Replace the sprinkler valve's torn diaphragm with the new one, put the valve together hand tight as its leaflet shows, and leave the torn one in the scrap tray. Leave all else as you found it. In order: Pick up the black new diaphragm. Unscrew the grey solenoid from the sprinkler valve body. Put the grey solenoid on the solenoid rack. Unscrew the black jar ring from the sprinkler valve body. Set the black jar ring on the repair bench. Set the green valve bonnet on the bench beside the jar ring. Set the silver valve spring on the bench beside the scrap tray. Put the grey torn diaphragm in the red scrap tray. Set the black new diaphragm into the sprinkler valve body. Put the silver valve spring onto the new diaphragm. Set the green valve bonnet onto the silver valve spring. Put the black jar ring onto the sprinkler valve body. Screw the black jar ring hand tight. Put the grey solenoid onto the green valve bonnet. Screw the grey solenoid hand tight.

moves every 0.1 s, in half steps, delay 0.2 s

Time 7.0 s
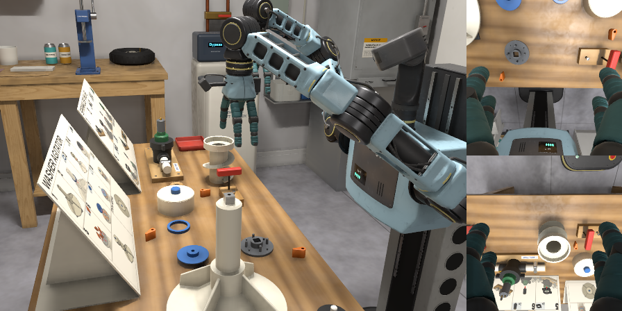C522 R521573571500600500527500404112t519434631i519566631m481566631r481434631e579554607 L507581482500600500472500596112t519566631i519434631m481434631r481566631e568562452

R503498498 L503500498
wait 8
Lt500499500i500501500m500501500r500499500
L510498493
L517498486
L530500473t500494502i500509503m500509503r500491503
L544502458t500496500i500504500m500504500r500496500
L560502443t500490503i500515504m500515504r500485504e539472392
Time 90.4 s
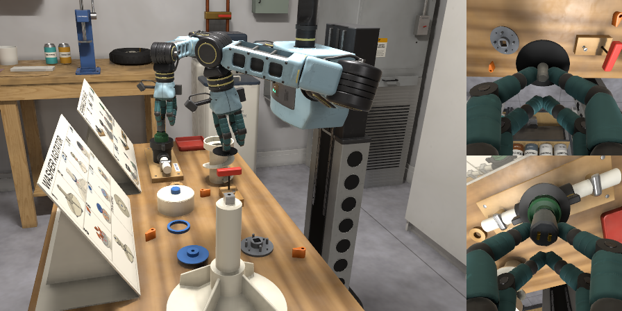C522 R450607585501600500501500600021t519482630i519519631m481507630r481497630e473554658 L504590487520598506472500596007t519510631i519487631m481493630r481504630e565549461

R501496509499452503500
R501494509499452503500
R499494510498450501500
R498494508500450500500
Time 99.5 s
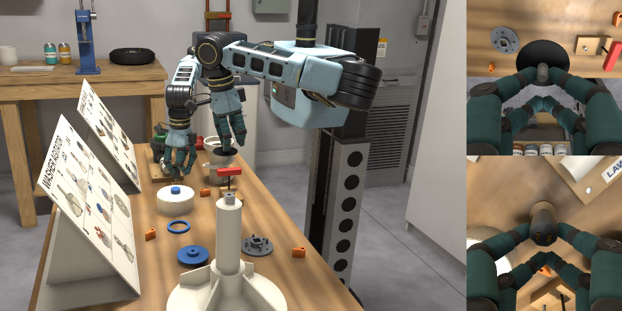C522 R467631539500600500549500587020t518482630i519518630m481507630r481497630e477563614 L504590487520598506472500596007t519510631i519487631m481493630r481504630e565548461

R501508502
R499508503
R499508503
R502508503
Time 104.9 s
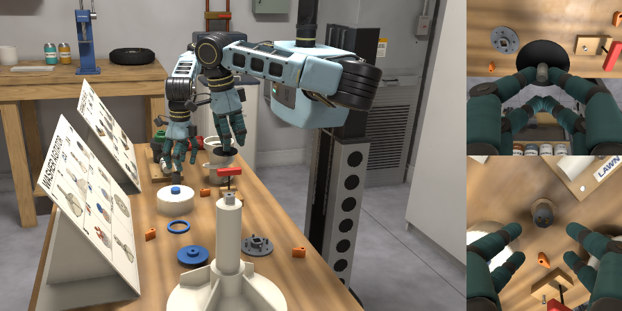C522 R467624539500600500549500587045t519469631i519531631m481530631r481469631e476560614 L504590487520598506472500596007t519509630i519486631m481493630r481504630e565548461

R492468513500536500500t500498500i500502500m500503500r500498500
R491464516500544500500
R492462520500548500500t500496500i500504500m500505500r500496500
R491464523500548500500
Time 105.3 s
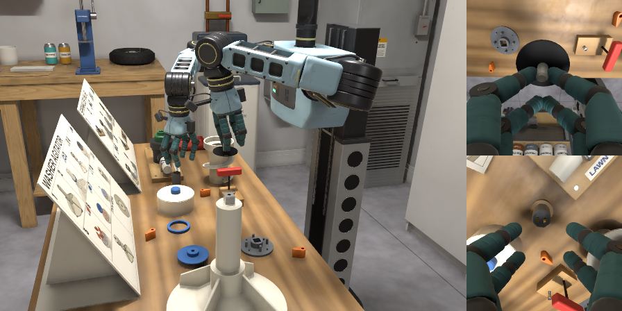C522 R465620540500600500561500579047t519468631i519531631m481531631r481469631e476557616 L504590487520598506472500596007t519509630i519486631m481493630r481504630e565548461

R489466524500550500500t500496500i500505500m500504500r500495500
R488470525500550500500
R486474529500550500500t500496500i500505500m500504500r500495500
R483478533500548500500
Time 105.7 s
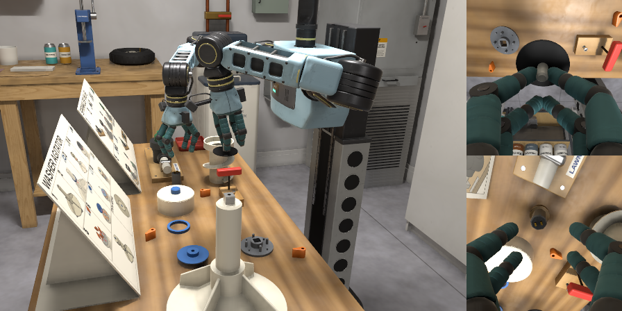C522 R464614544500600500581500558055t519464631i519535631m481536631r481465631e475554620 L504590487520598506472500596007t519509630i519486631m481493630r481504630e565548461

R484480534500548500500t500495500i500505500m500505500r500495500
R483482536502548499500
R483484536502550499500t500496500i500504500m500505500r500496500
R483486536502550499500i500503500r500497500
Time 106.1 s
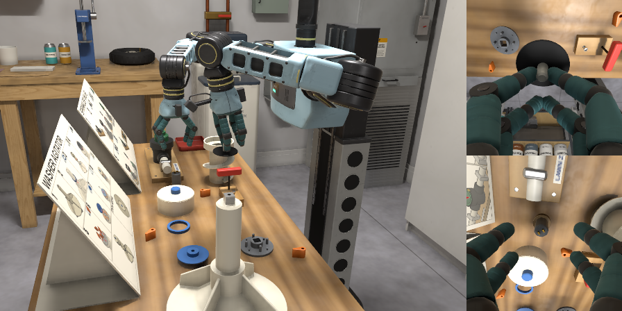C522 R461610549500600500595501533064t519460631i519540631m481540631r481460631e474551625 L504590487520598506472500596007t519509630i519486631m481493630r481504630e565548461

R484488537500550500500t500496500i500504500m500505500r500496500
R484488537500548500500m500503500
R482488538500548500500t500496500i500505500m500504500r500495500
R482490538500548500500
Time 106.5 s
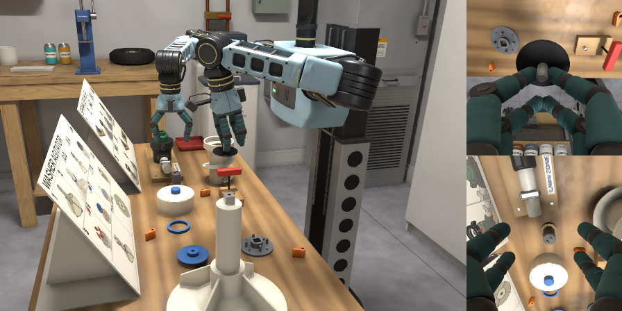C522 R458608554500600500600500503072t519456631i519544631m481544631r481456631e473550630 L504590487520598506472500596007t519509630i519486631m481493630r481504630e565548461

R483490540500550500500t500496500i500505500m500505500r500495500
R483492540500550500500
R484492542500550500500t500496500i500504500m500505500r500496500
R485494539500548500500i500503500r500497500
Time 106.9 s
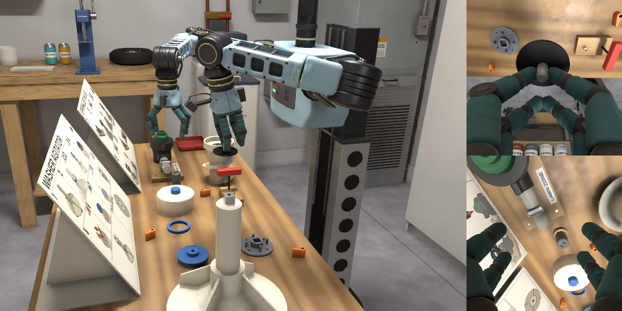C522 R455607560500600500598500478079t519452631i519548631m481548631r481452631e472549634 L504590487520598506472500596007t519509630i519486631m481493630r481504630e565548461

R485494539500548500500t500496500i500504500m500504500r500496500
R485494539500548500500
R487496538500550500500t500495500i500505500m500504500r500495500
R487498538502550499500
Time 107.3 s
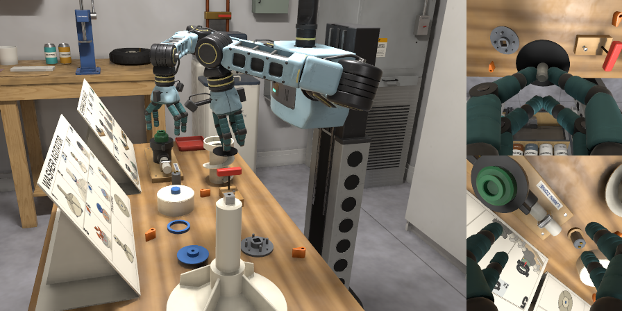C522 R452606567500600500585500448089t519447631i519552631m481553631r481448631e472548642 L504590487520598506472500596007t519509630i519486631m481493630r481504630e565548461

R486502540502550499500m500503500
R485508539500548500500
R485512539500548500500e503496527
R485516539500548500500
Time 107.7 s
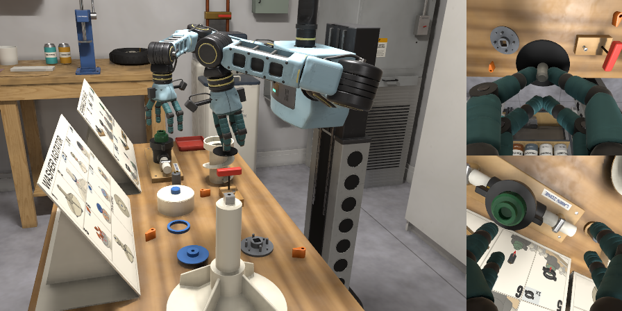C522 R450605572500600500569500428096t519443631i519556631m481556631r481444631e472547645 L504590487520598506472500596007t519509630i519486631m481493630r481504630e565548461

R487516538500550500500
R487518535500548500500
R488520532500542500500 Li500510496
R490520528500528500500
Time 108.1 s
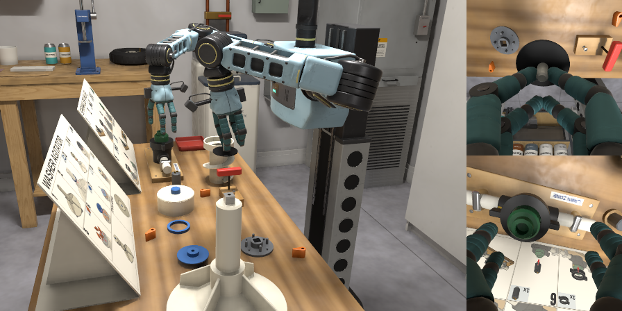C522 R447608578500600500546500411097t519443631i519557631m481557631r481444631e473547650 L504590487520598506472500596007t519509630i519486631m481493630r481504630e565549461

R494518523
R497512517
R498506511500502500500
hold
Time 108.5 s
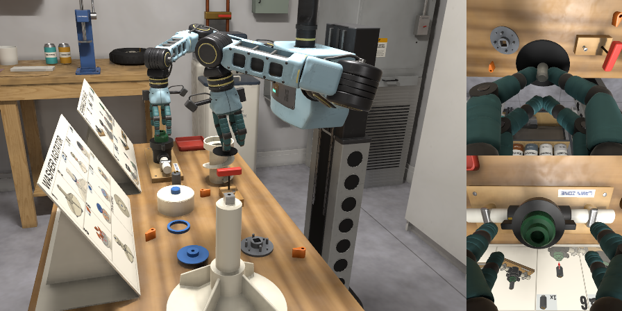C522 R445611583500600500528500404097t519443631i519557631m481557631r481444631e473548654 L504590487520598506472500596007t519509630i519486631m481493630r481504630e565549461

hold
hold
R502506503
R502514503
R503524505
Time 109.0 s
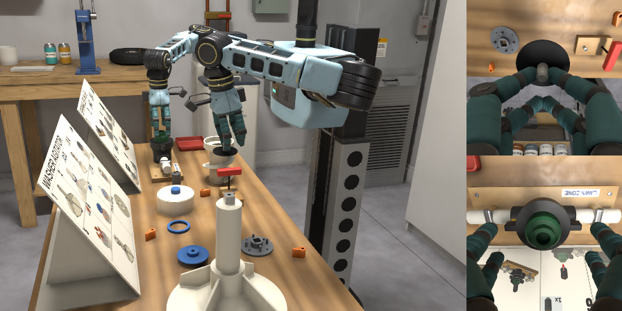C522 R445612584500600500527500404097t519443631i519557631m481557631r481444631e473549655 L504590487520598506472500596007t519509630i519486631m481493630r481504630e565549461

R502532506
R503538505
R502540503
R501538502
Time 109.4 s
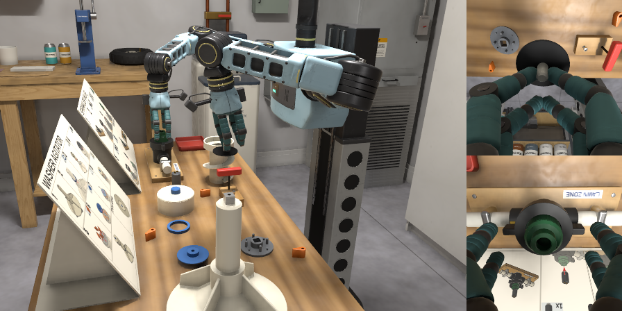C522 R445617585500600500527500404097t519443631i519557631m481557631r481444631e473551655 L504590487520598506472500596007t519509630i519486631m481493630r481504630e565549461

R501536502t499501500i500499500m500499500r500501500
R501526502t500507501i500490502m500490502r500510502
R501518502t500503500i500498500m500497500r500502500
Rt500508501i500487501m500487501r500513501
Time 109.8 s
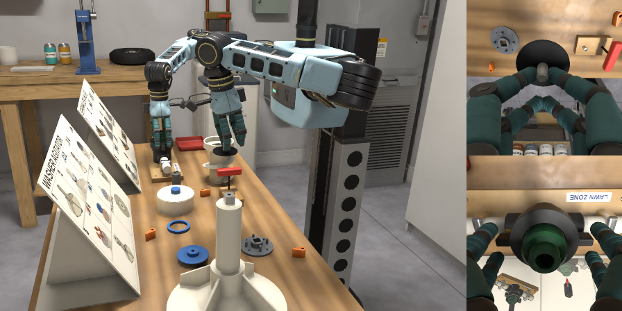C522 R445623585500600500527500404096t519444631i519556631m481556631r481444631e473553655 L504590487520598506472500596007t519509630i519486631m481493630r481504630e565549461

Rt500498499i500502499m500502499r500498499
hold
Ri500506499m500506499r500494499
hold
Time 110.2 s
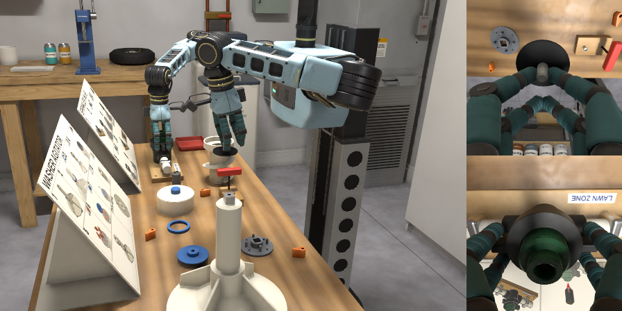C522 R445625585500600500527500404082t519450632i519548632m481548632r481452632e472554655 L504590487520598506472500596007t519509630i519486631m481493630r481504630e565549461

hold
Rt500506500i500496500m500495500r500504500
Rm500495500
Rt500506500i500495500m500495500r500505500
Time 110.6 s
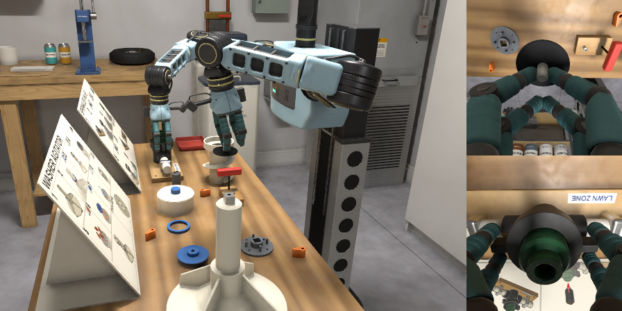C522 R445625585500600500527500404090t519447631i519553631m481553631r481447631e472554655 L504590487520598506472500596007t519509630i519486631m481493630r481504630e565549461

Rt500506500i500495500m500495500r500505500
Rt500506500i500495500m500495500r500505500
Rt500506500i500495500m500495500r500505500
Rt500506500i500495500m500495500r500505500
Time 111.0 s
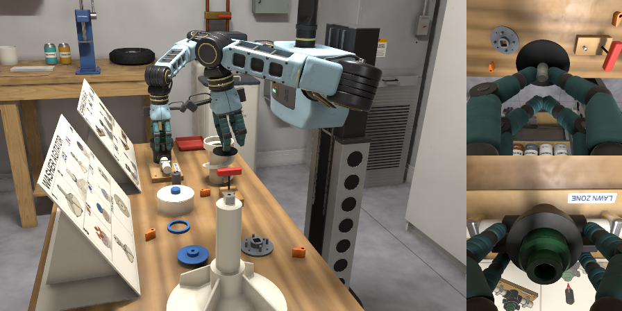C522 R445625585500600500527500404075t519455631i519547631m481546631r481453631e472554655 L504590487520598506472500596007t519509630i519486631m481493630r481504630e565549461

Rt500506500i500495500m500495500r500505500
Rt500500501i500495500m500495500r500505500
R501500502i500500499m500499500r500505500
Rr500505500
